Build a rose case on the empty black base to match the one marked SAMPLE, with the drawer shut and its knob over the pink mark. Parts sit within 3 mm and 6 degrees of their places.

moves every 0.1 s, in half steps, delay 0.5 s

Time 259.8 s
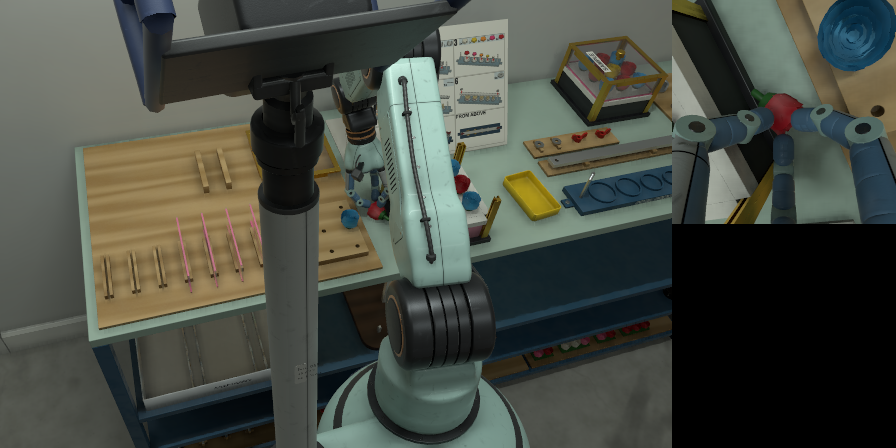C549 R539746483525593473430537561015t500482644i513507644m488507644e532625441

Rt500505500i495497500m504498500
Rt500505500i495497500m504498500
Rt500505500i495497500m504498500
Rt500499500i503502500m497502500
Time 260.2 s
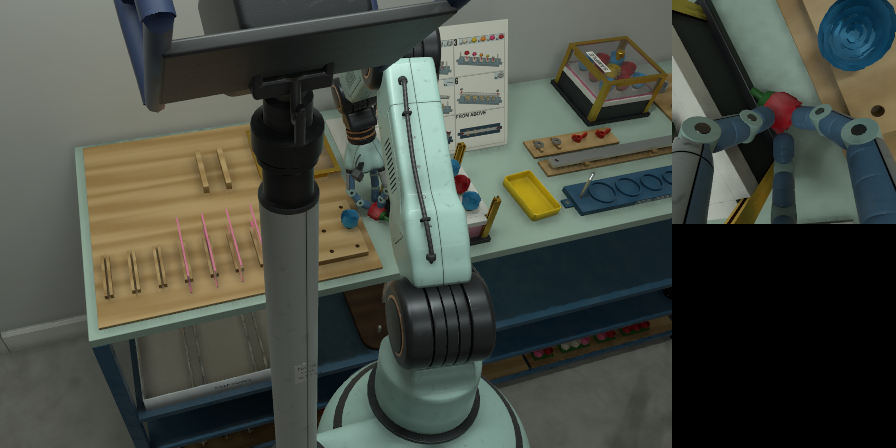C549 R539747483525593473430537561016t500483647i514508647m487507647e532625441

Rt500487499i512507499m488507499
Rt500484499i513508499m486507499
Rt500490500i508505500m492504500
Rt500498500
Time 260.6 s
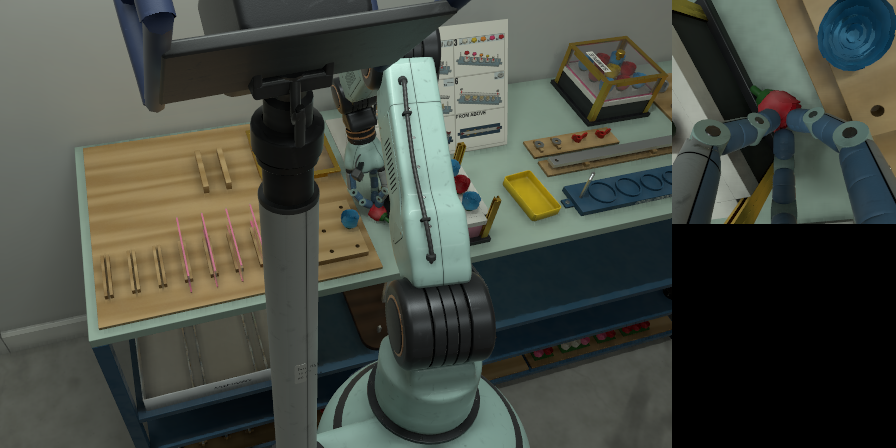C549 R539747483525593473430537561007t500488647i510505647m490506647e532625441

Rt500502500
Rt500497500i504502500m497502500
Rt500494500i506503500m494504500
Rt500494500
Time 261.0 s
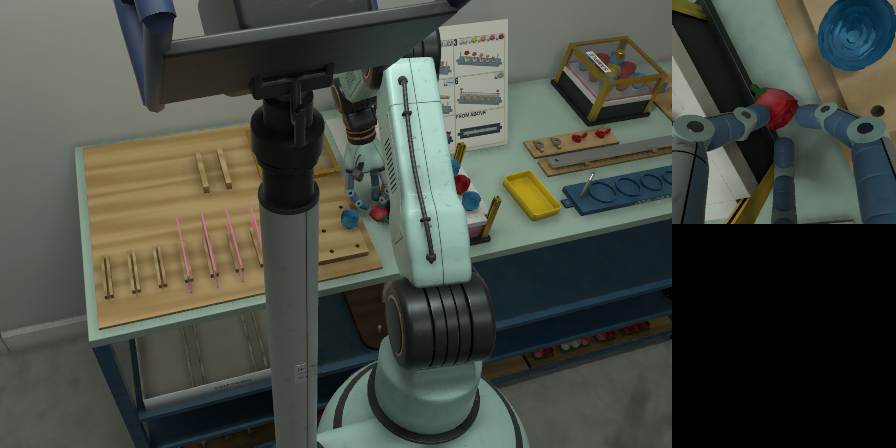C549 R539747483525593473430537561030t500476646i519511646m481511646e532625441

hold
hold
hold
hold
R501500499499500496500
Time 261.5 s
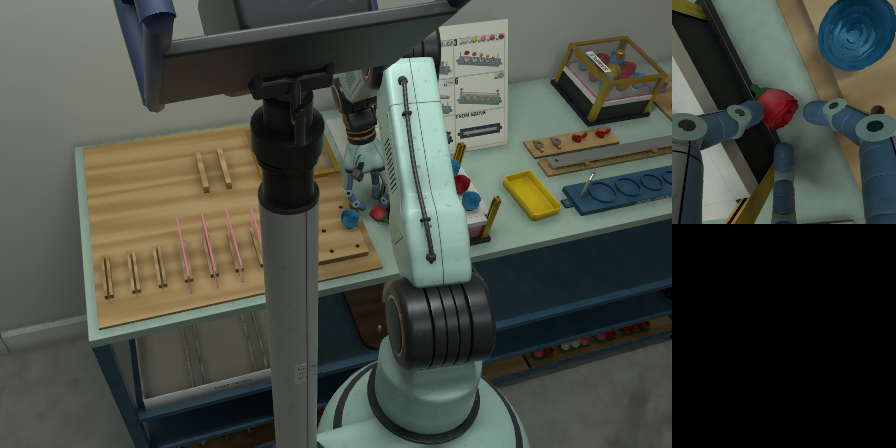C549 R539747483525593473430537561042t500471647i525514647m475514647e532625441

R501502499498498491500
R501504499498498491500
R503504497496498490500
R503504497496496490500
R503504497496496490500
R503502497496498490500
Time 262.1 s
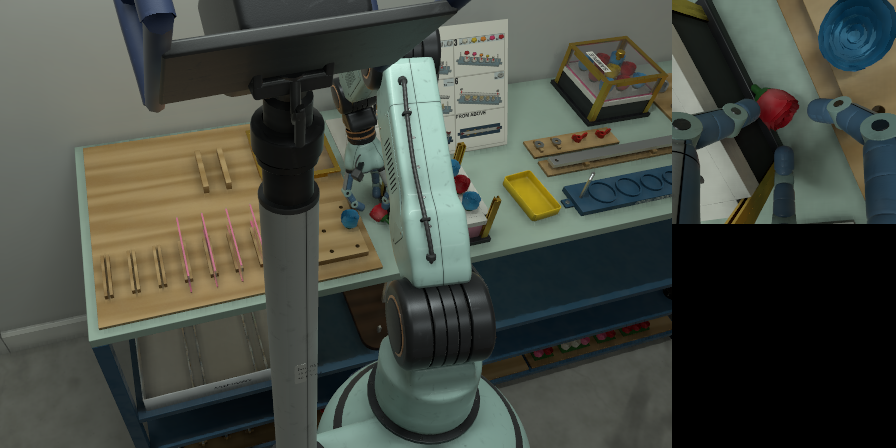C549 R539747483526593473430538561045t500470646i526515647m474515647e531626441

R501502499498498491500
R501502499497498494500
hold
hold
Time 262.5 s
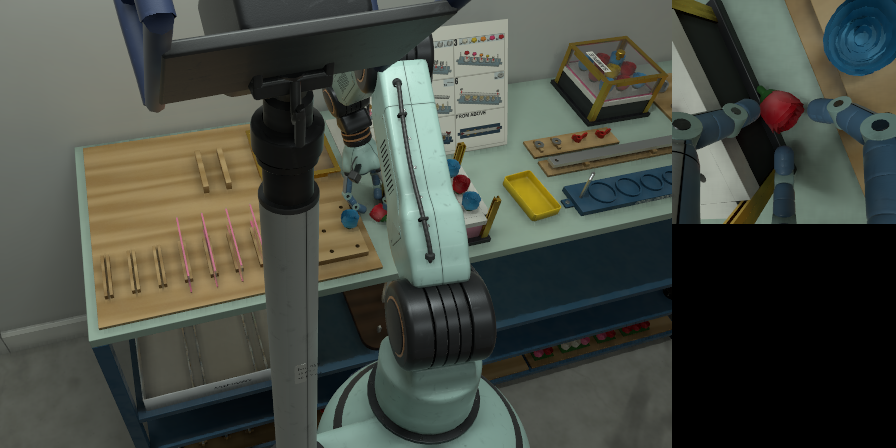C549 R540748483533590471432544558045t500470646i526515647m474515647e529628442

hold
R500502500
R501504501
R503504500
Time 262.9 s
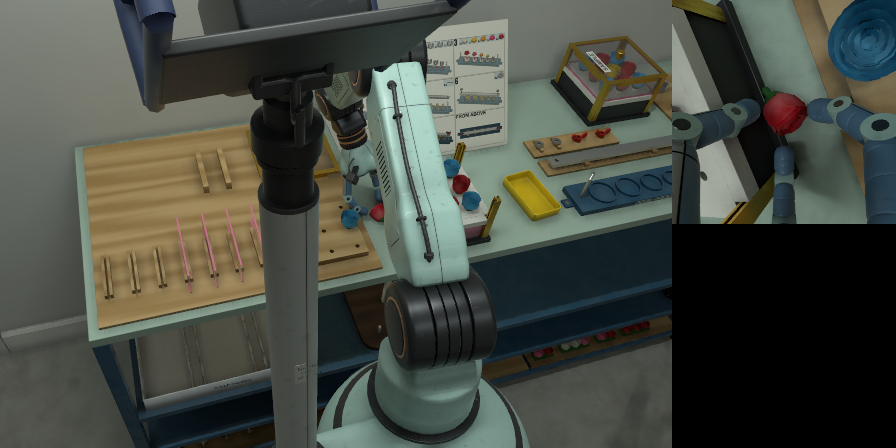C549 R540748482539587470434549556045t500470646i526515647m474515647e528630443

R501504499
R501506499
R501506499
R501504499
hold
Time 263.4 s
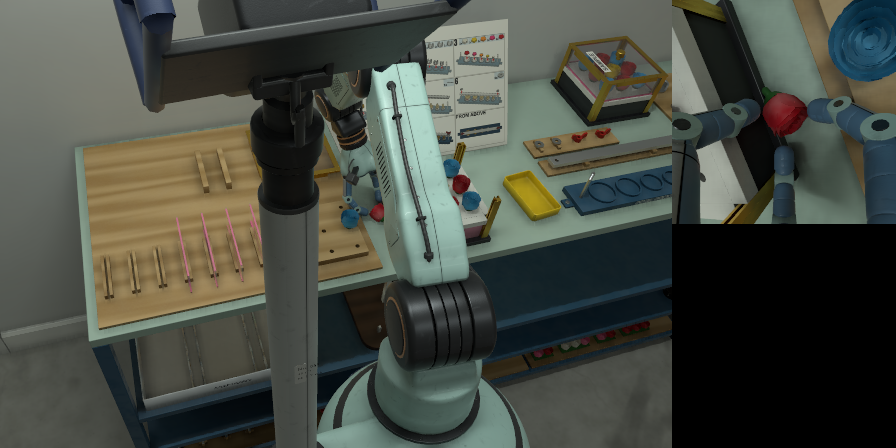C549 R540748482540587470434550556045t500470646i526515647m474515647e528630443

hold
Rt500502500i499500500m501499500
Rt500503499i495497498m504497498
R499502499t500502500i498499500m502499500
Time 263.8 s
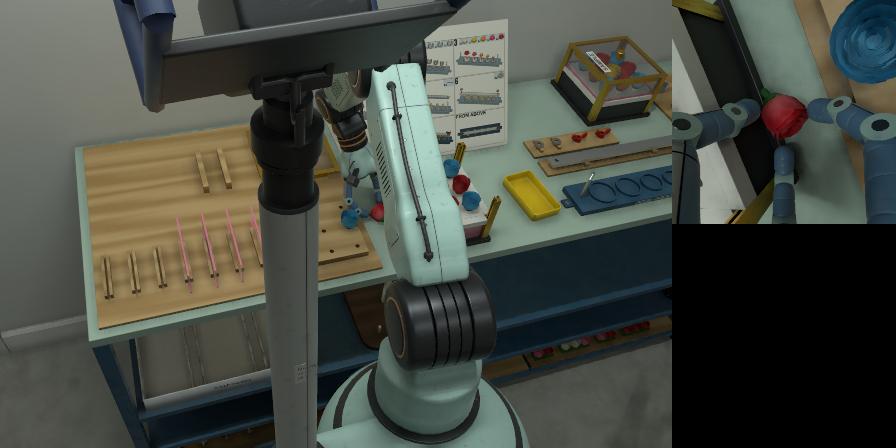C549 R541749482540587470434550556045t500470646i526515647m474515647e528631443

R499504499t500502499i496498499m503498499
R500506497t500501501i500500501m500500501
R500506497t500502499i497498499m502499499
Rt500504499i494496498m506497498
R500502500t500505498i493496497
Rt500505499m505497499
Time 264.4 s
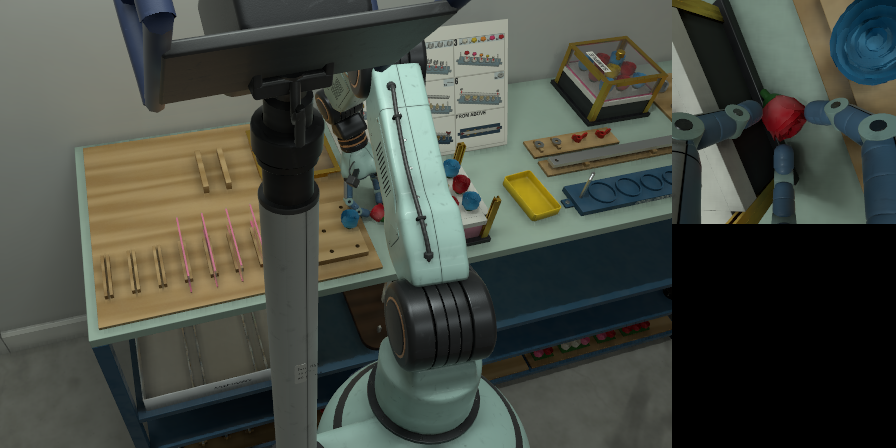C549 R541750482539587470434550556039t500472646i523513646m476514646e528631443

Rt500506499i494496498m504497499
hold
Rt500505498i495496498
Rt500504498i496496498m502499499
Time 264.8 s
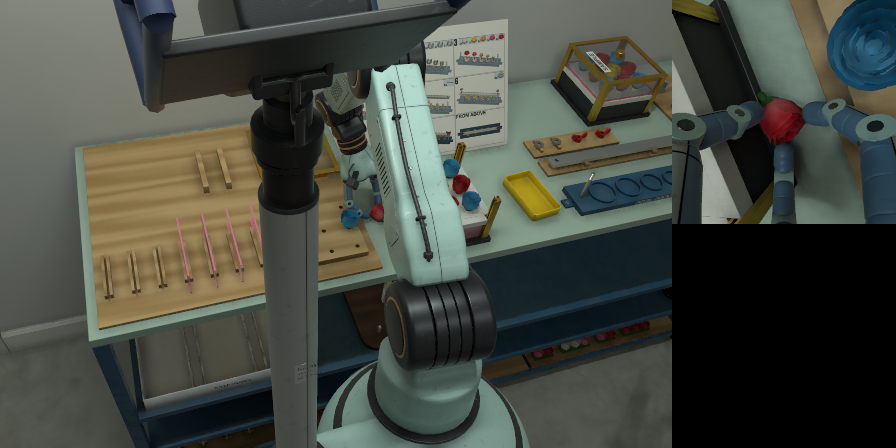C549 R541751481540587470434550556035t500473646i522513646m478513645e527631444

hold
Rm503498499
hold
hold
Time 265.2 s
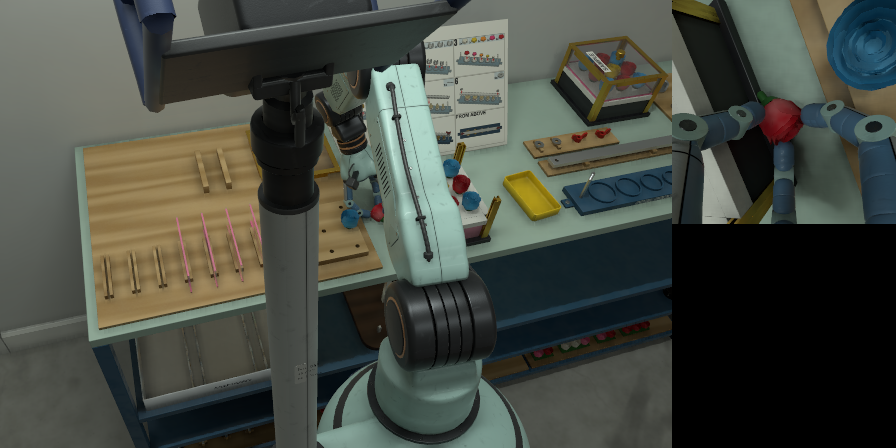C549 R541751481540587470434550556032t500474646i520512646m480511645e527632444

Rt500505499
hold
Ri495495498m504497498
Rt500506498i494494498m505496498
Rt500507497i493494497m506496497
Rt500508497i493493497m506496497
hold
